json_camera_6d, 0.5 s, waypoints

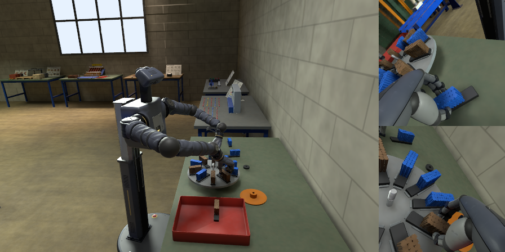R 210 281 1409, 3 94 33, 87 -19 46, 24, tips 15 27 124, 24 66 126, 6 67 125, -10 40 66, -21 39 60. L 177 222 1766, 3 94 34, 53 -30 79, 26, tips 15 -26 124, 24 -67 125, 7 -67 125, -10 -40 66, -21 -39 59. Base. Camera 1645, -3 -94 -33
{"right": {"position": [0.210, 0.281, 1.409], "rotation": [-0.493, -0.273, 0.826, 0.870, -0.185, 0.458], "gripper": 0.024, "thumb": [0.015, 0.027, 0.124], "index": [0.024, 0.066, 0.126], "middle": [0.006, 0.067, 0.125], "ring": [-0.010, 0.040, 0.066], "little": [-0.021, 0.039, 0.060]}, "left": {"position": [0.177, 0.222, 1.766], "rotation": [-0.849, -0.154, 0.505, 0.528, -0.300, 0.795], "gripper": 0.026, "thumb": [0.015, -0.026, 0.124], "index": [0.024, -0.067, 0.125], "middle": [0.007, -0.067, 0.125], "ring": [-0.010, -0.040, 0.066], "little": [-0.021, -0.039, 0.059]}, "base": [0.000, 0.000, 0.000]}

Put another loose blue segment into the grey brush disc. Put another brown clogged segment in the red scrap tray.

{"right": {"position": [0.210, 0.281, 1.409], "rotation": [-0.493, -0.273, 0.826, 0.870, -0.185, 0.458], "gripper": 0.002, "thumb": [0.019, 0.065, 0.107], "index": [0.021, 0.046, 0.118], "middle": [0.005, 0.047, 0.117], "ring": [-0.010, 0.040, 0.063], "little": [-0.020, 0.039, 0.057]}, "left": {"position": [0.177, 0.222, 1.766], "rotation": [-0.849, -0.154, 0.505, 0.528, -0.300, 0.795], "gripper": 0.004, "thumb": [0.017, -0.049, 0.117], "index": [0.022, -0.054, 0.122], "middle": [0.006, -0.052, 0.121], "ring": [-0.010, -0.040, 0.063], "little": [-0.022, -0.039, 0.057]}, "base": [0.000, 0.000, 0.000]}
